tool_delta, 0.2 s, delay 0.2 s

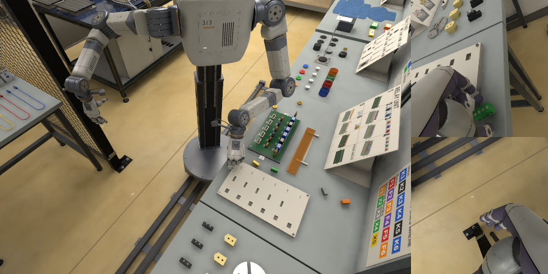R -541 809 843, 13 71 69, -12 71 -70, 96, tips 15 -12 123, 21 106 124, 4 106 125, -13 107 122, -28 104 102. L 101 885 562, -1 100 0, 11 0 99, 21, tips 15 -21 124, 15 -71 126, 7 -43 74, -10 -40 66, -21 -39 59. Base. Camera 910, -1 78 63, 100 2 0

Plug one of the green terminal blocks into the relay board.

R500500500t500500500 L500500500500500500494t500496500i500503500m500500500r500500501l500500500 B500500500
